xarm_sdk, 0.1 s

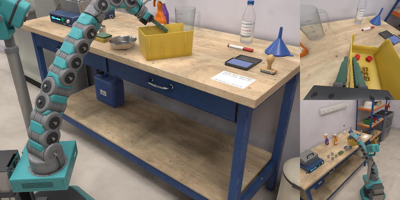R 639 373 755, 75 15 -65, 22 -97 3, 14. Camera 527 -1165 1194, 1 88 -48, 100 -3 -3
arm.set_servo_cartesian([639.3, 373.1, 754.7, 177.0, -49.6, 15.2])
arm.set_gripper_position(148)

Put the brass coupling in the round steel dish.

arm.set_servo_cartesian([633.9, 371.2, 762.0, 177.7, -50.9, 14.7])
arm.set_gripper_position(297)
